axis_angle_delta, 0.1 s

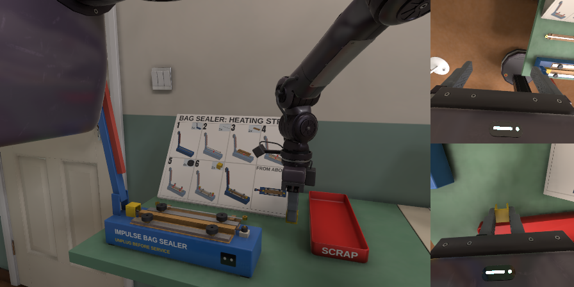R 499 -316 59, -1 1 -100, 100 -1 -1, 23. L 495 288 347, 0 0 -100, 0 -100 0, 110. Base. Camera -130 -349 341, 92 33 -18, 34 -94 0

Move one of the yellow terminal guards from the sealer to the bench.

right position: 0.6 -0.6 -2.0; rotation: -0.36 -0.92 -0.18 0.3; gripper: 1.8
left position: 0.0 0.0 0.0
base: 0.0 0.0 0.0
